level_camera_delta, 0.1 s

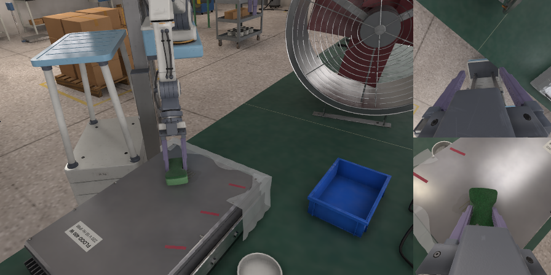R -122 544 711, 5 83 -55, -100 1 -8, 43. L 196 218 1429, 0 100 0, 10 0 -100, 80. Camera 698, -3 53 85, 100 5 0

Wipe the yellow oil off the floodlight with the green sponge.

R480503488501500500498 L500500500
